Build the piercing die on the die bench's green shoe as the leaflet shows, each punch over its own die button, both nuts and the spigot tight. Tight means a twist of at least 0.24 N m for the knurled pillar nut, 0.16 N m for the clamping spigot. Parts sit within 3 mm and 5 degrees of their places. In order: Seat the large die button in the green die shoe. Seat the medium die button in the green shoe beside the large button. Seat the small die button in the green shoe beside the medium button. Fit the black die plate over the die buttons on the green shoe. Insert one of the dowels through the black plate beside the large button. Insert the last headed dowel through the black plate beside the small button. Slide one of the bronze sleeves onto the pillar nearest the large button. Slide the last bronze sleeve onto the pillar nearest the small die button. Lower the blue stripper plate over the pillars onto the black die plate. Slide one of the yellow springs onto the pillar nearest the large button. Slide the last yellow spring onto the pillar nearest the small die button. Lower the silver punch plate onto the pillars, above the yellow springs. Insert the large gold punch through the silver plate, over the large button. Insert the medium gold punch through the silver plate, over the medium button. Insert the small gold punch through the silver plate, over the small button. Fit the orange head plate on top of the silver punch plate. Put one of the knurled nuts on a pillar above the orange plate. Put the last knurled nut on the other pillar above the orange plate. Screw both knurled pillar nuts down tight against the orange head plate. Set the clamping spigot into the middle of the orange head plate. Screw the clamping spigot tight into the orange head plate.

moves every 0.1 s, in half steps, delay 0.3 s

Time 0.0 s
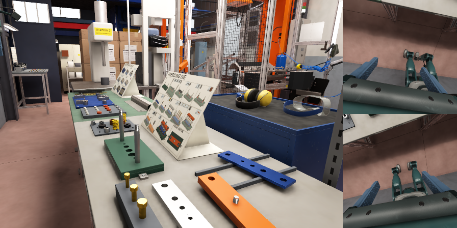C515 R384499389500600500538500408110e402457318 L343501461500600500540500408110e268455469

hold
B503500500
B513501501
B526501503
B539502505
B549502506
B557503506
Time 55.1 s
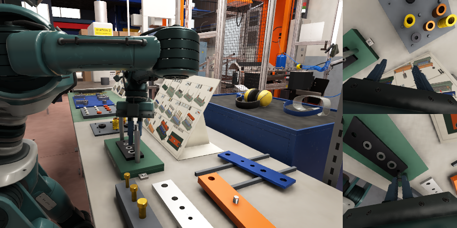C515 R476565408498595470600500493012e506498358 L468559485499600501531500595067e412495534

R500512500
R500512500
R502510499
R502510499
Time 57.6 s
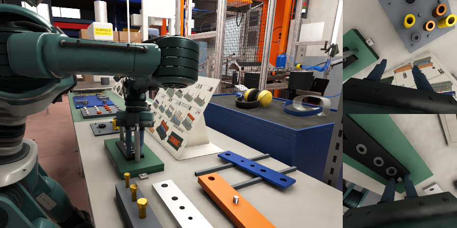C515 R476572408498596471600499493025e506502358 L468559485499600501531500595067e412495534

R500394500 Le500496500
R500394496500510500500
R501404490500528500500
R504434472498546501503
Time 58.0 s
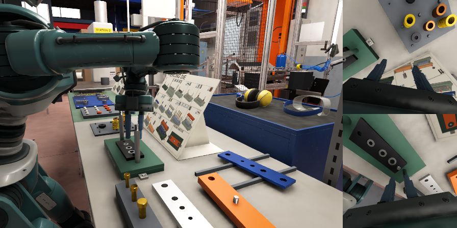C515 R476557408499596471600499493025e506494357 L468559485499600501531500595067e412496534

R511472446498558501500
R518502418498566501500
R521520405501570502500
R521528400501572502500
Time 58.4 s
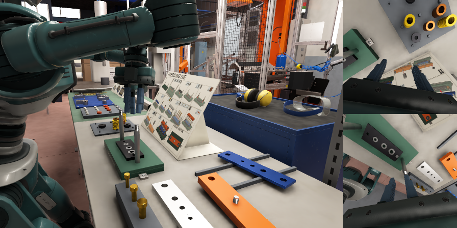C515 R476538406494596472597499475026e504484351 L468559485499600501531500595067e412495534

R523530401498572501500
R523530401498570501500
R524530403498568501500
R525530404500568500500
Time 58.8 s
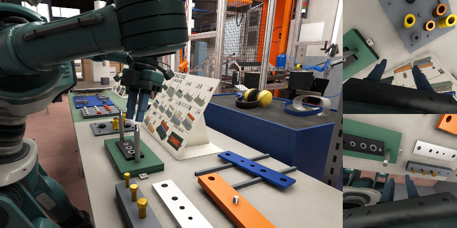C515 R480541387480596479573500432028e496489324 L468559485499600501531500595067e412495534

R528530405500568500500
R528530405500568500500
R529528407498568501500e403526450
R530528404497570499500e408528461
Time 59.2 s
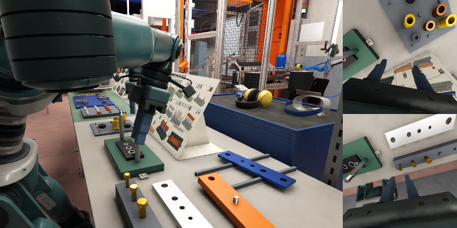C515 R485547367472596491531501405028e477496301 L468559485500600501531500595067e412495534

R533528405497570499500
R530536411497562499500
R524550429500550500500
R515552456500532500500
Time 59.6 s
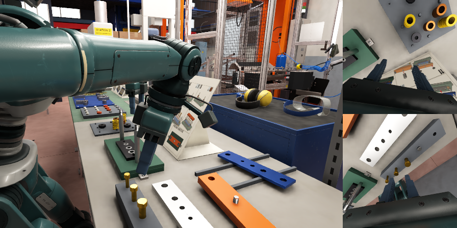C515 R491553348471595506481501402028e456502289 L468559485499600500531500595067e412495534

R508546479499514498500
R503532493
hold
hold
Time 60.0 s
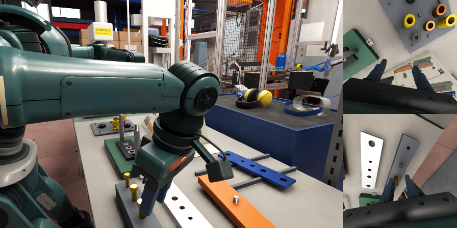C515 R496562333474595517446501416028e446503286 L468559485500600501531500595067e412495534

R499500503
hold
R499508498
R497518492498502501500
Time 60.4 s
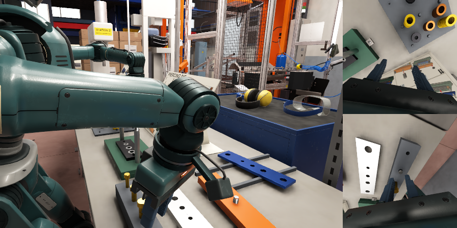C515 R496566332475595517445501416028e446503286 L468559485499600501531500595067e412495534

R497528492498504501500e494506499
R498532497
R499526498
R499514498
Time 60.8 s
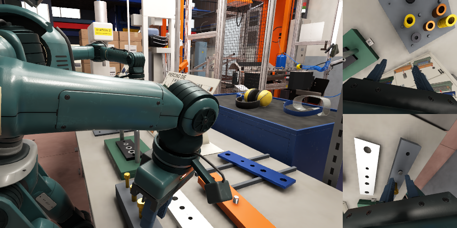C515 R496568332475595516445500417028e446503286 L468559485499600501531500595067e412495534

hold
hold
R500500500500500500473
hold
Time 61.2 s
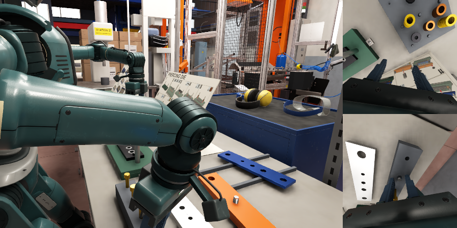C515 R495573331475595517444500417028e446504286 L468559485499600501531500595067e412495534

hold
hold
hold
hold
R501492502
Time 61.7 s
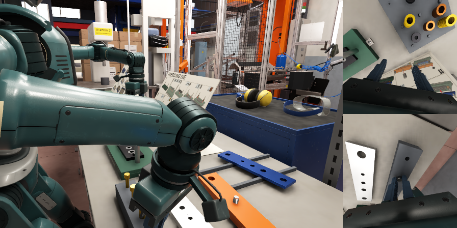C515 R495573331475595517444500417013e446503286 L468559485499600501531500595067e412495534

R501476502
R499456503
R501438506
R506440525
R517460553
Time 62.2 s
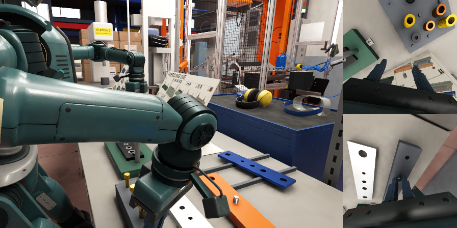C515 R496571331475595517444500417012e446503286 L468559485499600501531500595067e412495534

R524482581500498500500
R532492600
R534496604
R533496599
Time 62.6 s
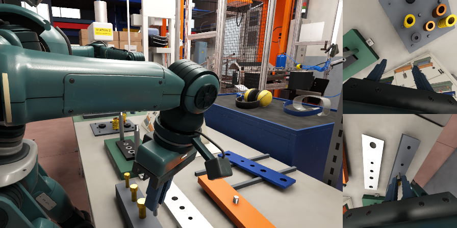C515 R497560336476596516444500417012e448503287 L468559485500600501531500595067e412495534

R532498598502502499500
R530498601
R523498606e579484564
R514496609e575480569
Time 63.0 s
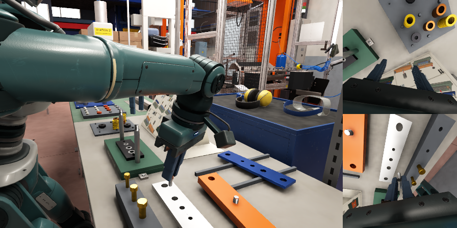C515 R504559357475596516445499417012e466500294 L468559485499600501531500595067e412495534

R501496608
R487496609
R474496606
R459496601
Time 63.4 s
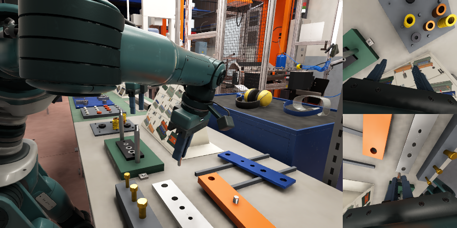C515 R508558379475596516444499417012e483496307 L468559485499600501531500595067e412495534

R446496592e537488564
R435496585e533486564
R425496577e528490560
R418498572e526492564
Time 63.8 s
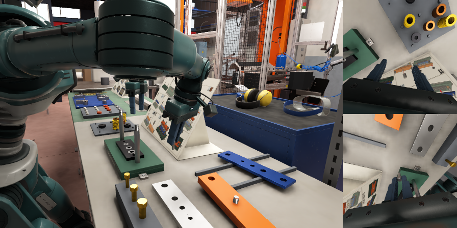C515 R503558401476596516444499417012e495495321 L468559485499600501531500595067e412495534

R413498568e523490568
R413496565
R412498566
R413498565
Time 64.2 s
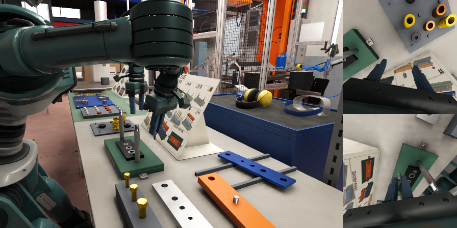C515 R488557417476596516444500417012e501492335 L468559485499600501531500595067e412495534

R423508557
R441526546
R461540529e502514553
R482542513
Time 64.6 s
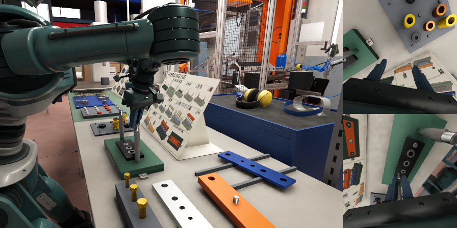C515 R470557431476596516444500417012e505490352 L468559485499600501531500595067e412495534

R497530502
R502514499
hold
hold
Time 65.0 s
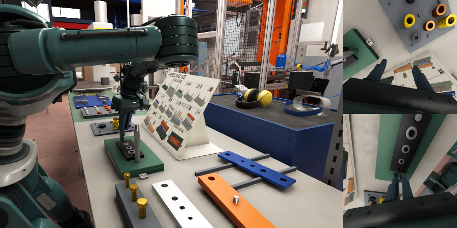C515 R461563438476596516444500417012e506493364 L468559485500600501531500595067e412495534

R500500500
R500504500
R500508500
R498510501
R498510501
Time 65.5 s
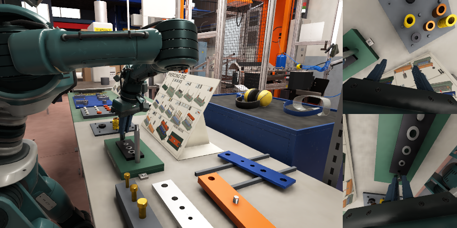C515 R461565438476596516444500417012e506494364 L468559485499600501531500595067e412495534

R500510500
R500510500
R500510500
R500510500
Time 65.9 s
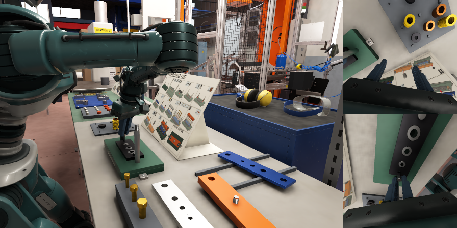C515 R461567438476596516444500417012e506495364 L468559485499600501531500595067e412495534

R502510499
R502510499
R502512499
R500512500
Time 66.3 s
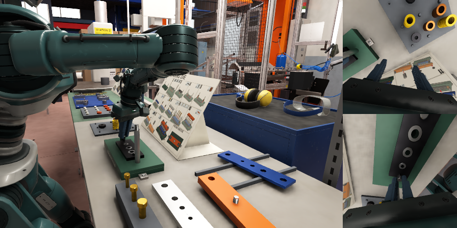C515 R461569438476596516444500417012e506496365 L468559485499600501531500595067e412495534

R500510500
R500508500
hold
hold
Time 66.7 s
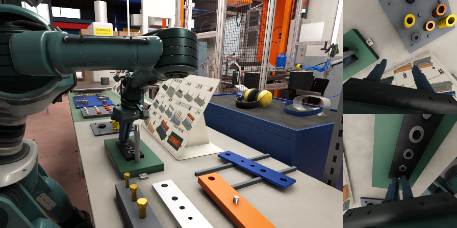C515 R461572438476596516444500417012e506498365 L468559485499600501531500595067e412495534

R500502500500500500512 L490500511500498496475
R500500500 L475502525496494490500
R500484500 L453504546494490483500
R504468500499500498500 L437504565491488475500
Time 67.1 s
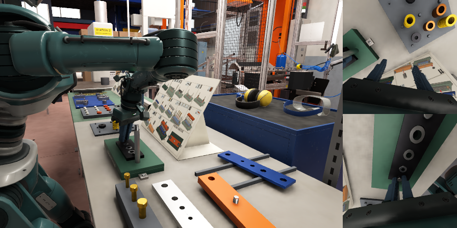C515 R461572438476596516444500417013e506498365 L468559485500600501531500595066e412495534

R520458490498500497500 L426504574491486470500
R538456479496500493500 L425504577493484469500
R565462464495500491500 L425504577494484468500
R586472454493500493500e494476440 L427506576494484468500
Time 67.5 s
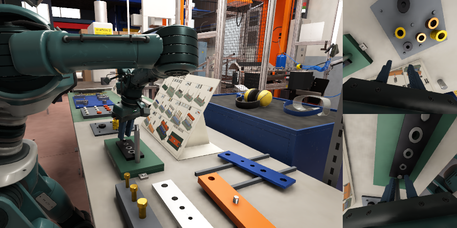C515 R462568438477596516444500417024e506497364 L457560496514599497524500597042e393497541

R599478448493500493500e491478435 L437520565495484470500
R599480448494500490500 L453536550497486472500
R598480449494500490500 L476542529497490480500
R598478449492500491500 L491538512498494489500
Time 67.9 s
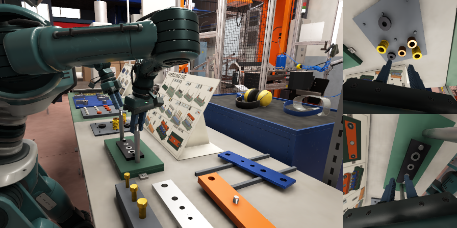C515 R477561430482598512444500417024e505491355 L441561512537593495513500599042e354500539

R601478450492500491500 L499524503
R601478450494500490500 L500510500
R599478448494500490500
R595482448494500490500e490488476
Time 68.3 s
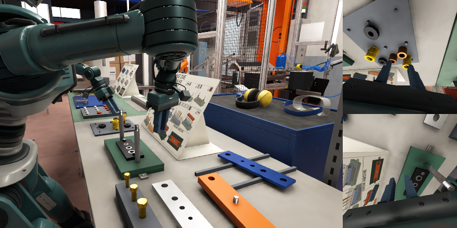C515 R497556419488599508444500417024e503488342 L436569517549587497507500600042e339500531

R585492455494500490500
R569508464492500491500
R543524478493500493500
R518530491496500493500
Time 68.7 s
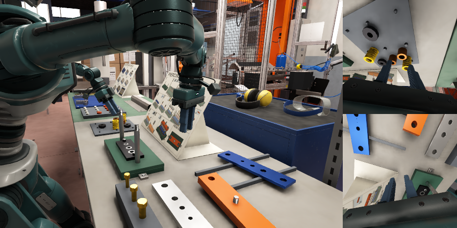C515 R517552408495600504444500417024e500487336 L436570517549587497507500600042e339500532

R503522498
hold
hold
hold
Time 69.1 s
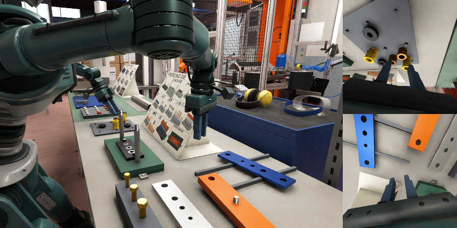C515 R525557404499600500444500417024e500488335 L436570517549587497507500600042e339500532

L500508500
L499518503500498500500
L499532503
L499538503
L500534500
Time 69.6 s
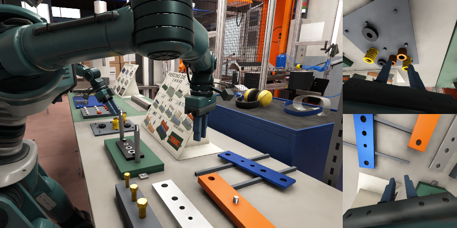C515 R525557404500600500444500417024e501488335 L436571517549587497506500600042e339500532

L499526498
hold
L500504500
hold
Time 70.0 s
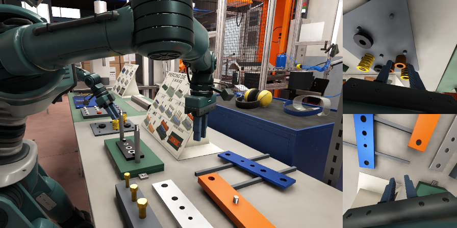C515 R525557404500600500444500417024e501488335 L436578517549587497506500600042e341500533

L500500500500500500472
hold
hold
hold
hold
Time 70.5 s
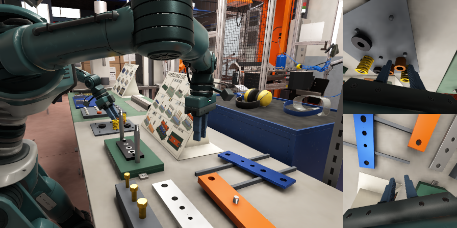C515 R525557404500600500444500417024e501488335 L436579517549587498506500600038e342501533

hold
L500492500
L500476500
L506450494500506500500
L519426481502516499500
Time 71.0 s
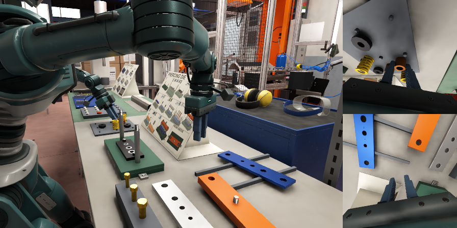C515 R525557404500600500444500417024e501488335 L436579517549587497506500600027e342501533

L536426459500522500500
L555442437500524500500
L572460423500524500500
Re499500498 L576470418500524500500e617496538
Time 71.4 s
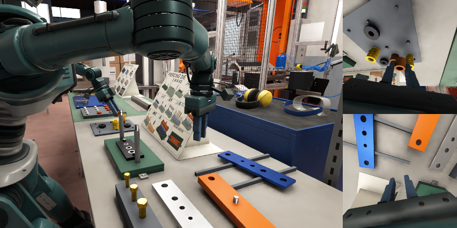C515 R525557404500600500444500417024e501488335 L438567515549587495513499599027e341500533

L575472416499524498500
L573470417499522498500
L571472414500522500500
L567470411500524500500
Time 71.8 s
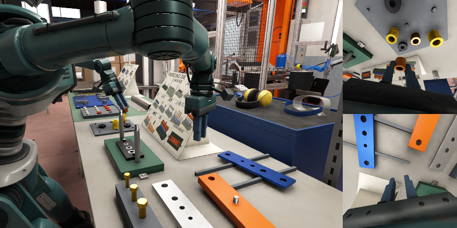C515 R525557405500600500444500417024e501488335 L454559499547587486530500595027e359501540

L560470407499524498500e616482487
L555468403499524498500e616476475
L546468399500524500500
L538470394500526500500
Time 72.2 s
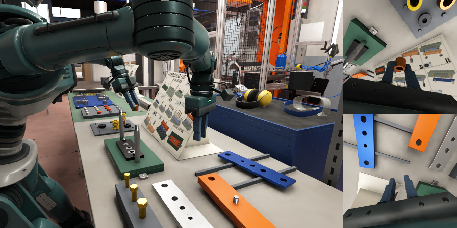C515 R525557404500600500444500417024e501488335 L469553480544587478545500589027e385498542

L530470392499526498500
L523470392499524498500
L514470390499524498500
L507470390500524500500
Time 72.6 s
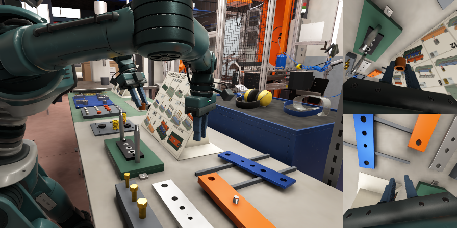C515 R525557404500600500444500417024e501489335 L478546459539587470561500580027e409494536

L503470387500522500500e576476432
L499472388500522500500e569476429
L497472389499522498500e563480423
L497472389499524498500e558486419
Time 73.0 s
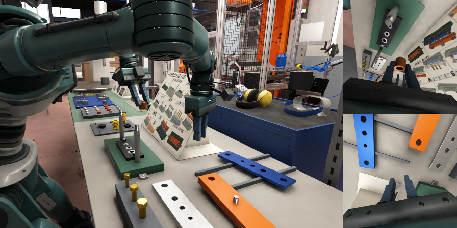C515 R525557404500600500444500417024e501489335 L481540435533587464574500568027e427491524

L498484402500522500500e548494426
L499506423498522501500e536506440
L498526452497518499500e521516466
L498538478499510498500e512526485
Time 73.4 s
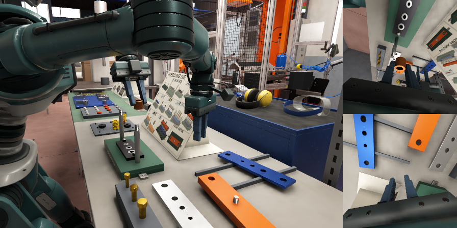C515 R525557404500600500444500417024e501488335 L481535411527587459584499555027e442486507

L499530494500504500500e505520497
L500514500500502500500
hold
hold
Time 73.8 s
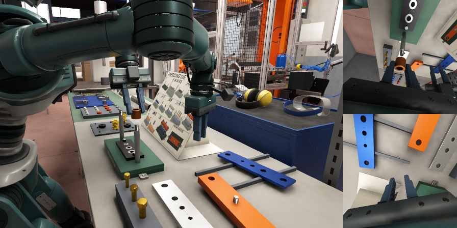C515 R525557405500600500444500417024e501488335 L481540403523587456589499546027e447489498

hold
L500506500
L500514500
L500522500
L500526500
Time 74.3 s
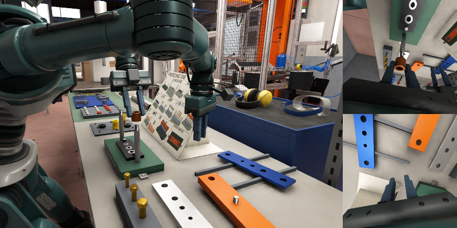C515 R525557404500600500444500417024e501488335 L481541403523587456589499545027e447490498

L500528500
L500526500
L500526500
L500530500
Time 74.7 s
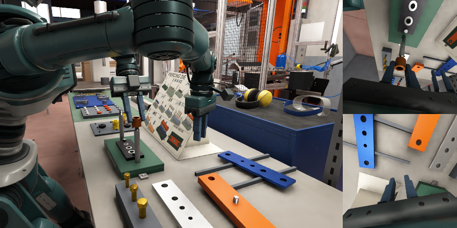C515 R525557404500600500444500417024e501488335 L481546403523587456589499545027e448492498

L500540500
L500554500
L500568500
L500576500
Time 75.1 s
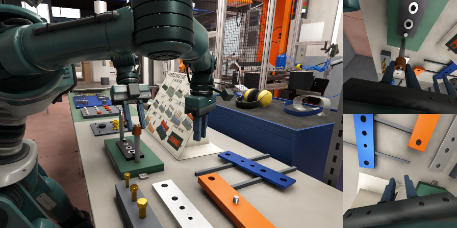C515 R525557404500600500444500417024e501488335 L481552403523587456589499545027e448495498

L500568500
L498556501
L498540501
L500524500
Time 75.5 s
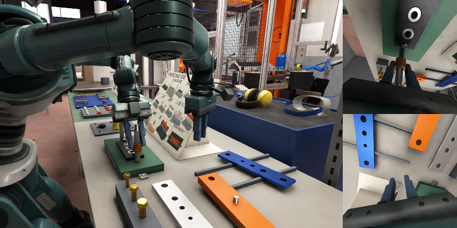C515 R525557404500600500444500417024e501488335 L481567403523587456589499545027e448503497

L500510500
L500504500
hold
hold
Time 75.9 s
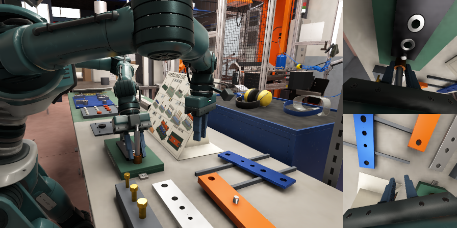C515 R525557404500600500444500417024e501488335 L481574403523587456589499545027e448509497

L500502500500500500512
hold
hold
hold
hold
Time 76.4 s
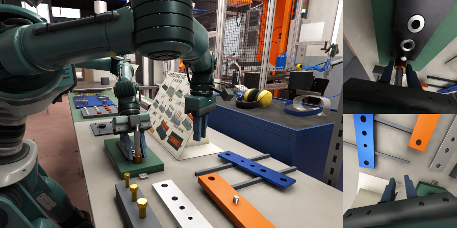C515 R525557404500600500444500417024e501488335 L481575403523587456589499545037e448509497

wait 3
L500490500
L498474501
L499446503
L501416502
L501396502500496500500
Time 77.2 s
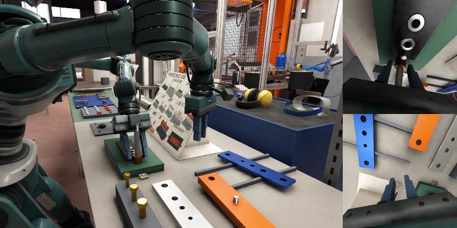C515 R525557404500600500444500417024e501488335 L481573403523587456589499545039e448509497

L501390502500488500500
L506404513500468500503
L510432536501442502500
L515468566501424502500
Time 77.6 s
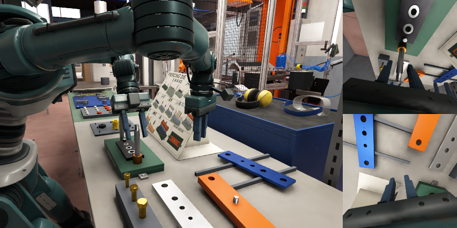C515 R525557404500600500444500417024e501488335 L481555403524587457588499547039e448500498

L518492597500412500500
L519510618500408500500
L520514627500404500500
L514516625500404500500
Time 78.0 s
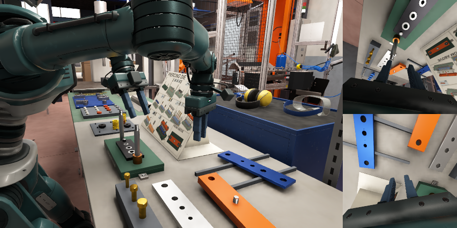C515 R525557404500600500444500417024e501488335 L483543413540587471560499580042e446489501

L509514624500406500500
L500514625501404502500
L491514618503406501500e487500517
L478516617503404501500e486500518
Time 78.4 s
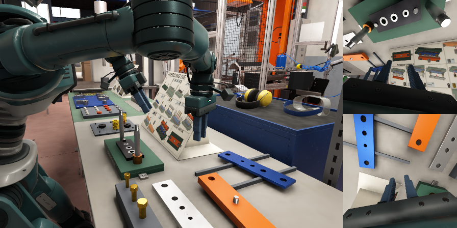C515 R525557404500600500444500417024e501488335 L486545439550587502496500600042e441487509

L467516614500404500500
L456514607500406500500
L445516605501404502500e475494525
L435516597501406502500e468466524
